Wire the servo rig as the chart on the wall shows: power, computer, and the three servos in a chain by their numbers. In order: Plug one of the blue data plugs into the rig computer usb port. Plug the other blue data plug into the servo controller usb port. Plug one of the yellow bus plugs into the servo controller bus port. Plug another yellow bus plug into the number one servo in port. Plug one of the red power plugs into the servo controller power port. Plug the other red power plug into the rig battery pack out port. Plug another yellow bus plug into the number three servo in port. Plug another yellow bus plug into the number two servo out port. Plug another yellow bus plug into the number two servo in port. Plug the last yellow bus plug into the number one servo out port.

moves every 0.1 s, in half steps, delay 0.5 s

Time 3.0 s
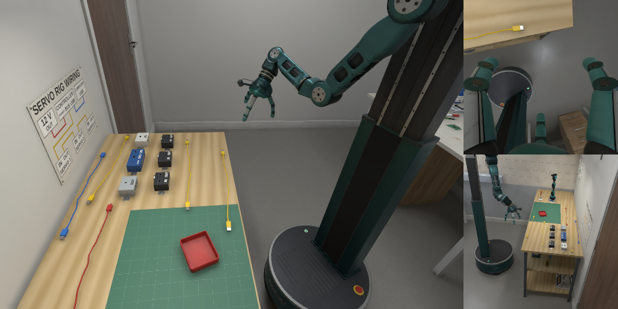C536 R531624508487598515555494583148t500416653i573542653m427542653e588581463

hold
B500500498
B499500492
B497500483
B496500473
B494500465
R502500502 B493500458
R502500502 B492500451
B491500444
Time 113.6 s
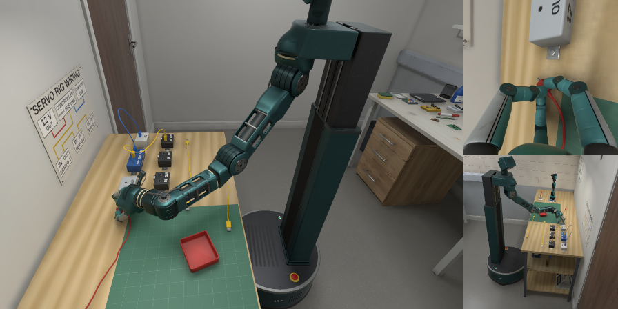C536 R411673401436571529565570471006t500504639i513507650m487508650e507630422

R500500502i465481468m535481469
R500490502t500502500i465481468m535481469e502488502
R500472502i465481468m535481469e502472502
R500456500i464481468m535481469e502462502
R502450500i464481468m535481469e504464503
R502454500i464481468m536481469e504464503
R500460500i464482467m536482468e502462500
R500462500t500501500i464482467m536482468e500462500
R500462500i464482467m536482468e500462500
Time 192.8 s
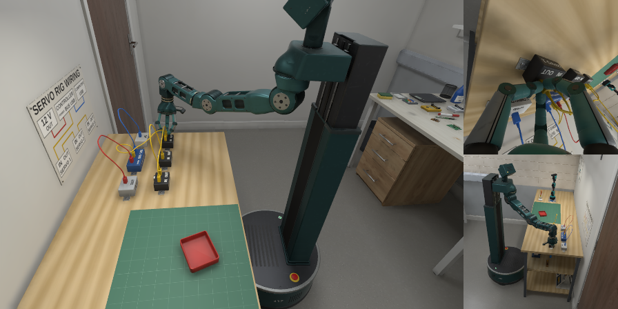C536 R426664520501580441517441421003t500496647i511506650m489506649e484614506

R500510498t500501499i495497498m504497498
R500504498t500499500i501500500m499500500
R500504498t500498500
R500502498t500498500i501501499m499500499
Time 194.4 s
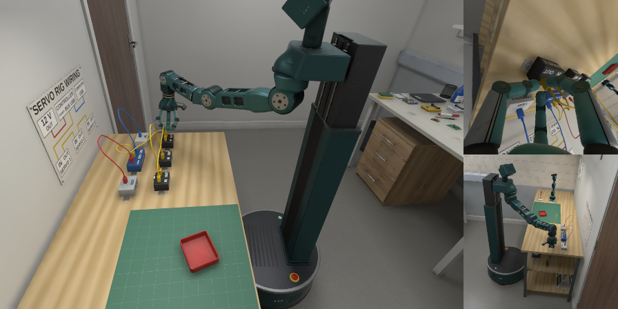C536 R427661526502581441516442421017t500488648i517510651m484509651e484610509

R555472572505518505500
R556474580507520507500
R555476582509520509500
R552480576511518510500
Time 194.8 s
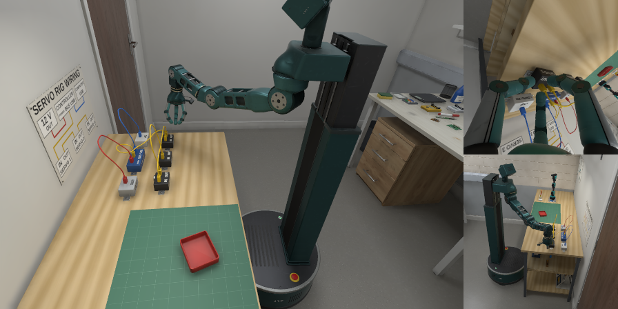C536 R437656536501581441515442420025t500480652i518511652m482511652e489612515

R547484567511516508500
R539486556509514507500
R528488544507512507500
R520492531505508505500
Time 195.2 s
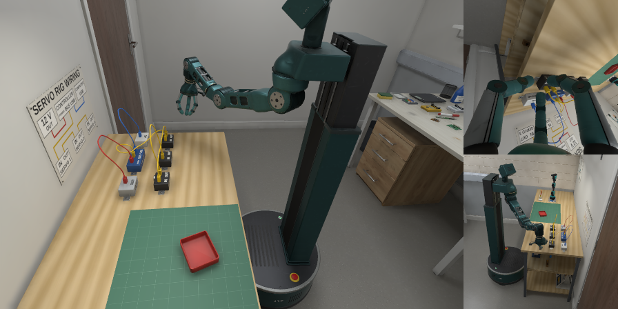C536 R448649552489584446506447416027t500478652i519511652m481511652e497616522

hold
R502500502
hold
hold
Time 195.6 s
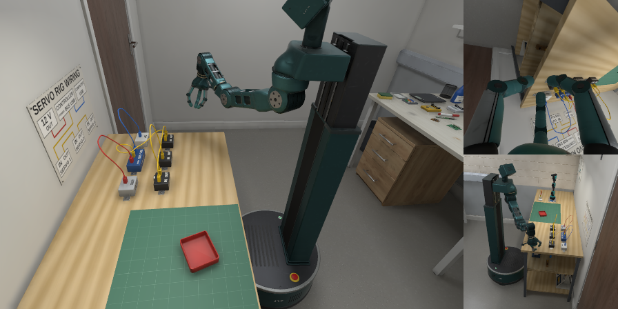C536 R458646566477586454499453412027t500478652i519511652m481511652e505617529

hold
hold
hold
hold
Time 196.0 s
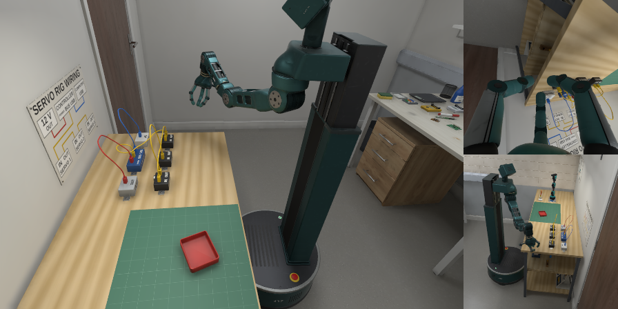C536 R460645569475586456498454411027t500478652i519511652m481511652e507618530

hold
hold
hold
hold
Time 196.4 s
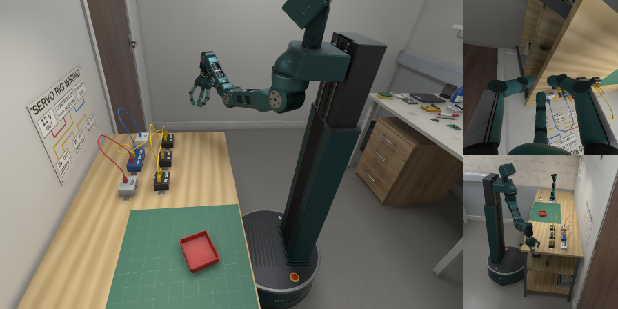C536 R460645569475587456498455411027t500478652i519511652m481511652e507617530

hold
hold
hold
hold
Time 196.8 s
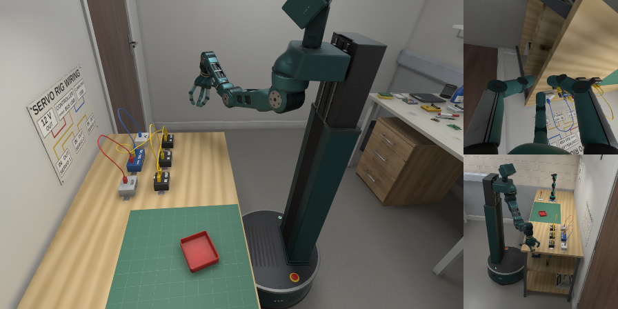C536 R460645569475587456498455411027t500478652i519511652m481511652e507617530

done
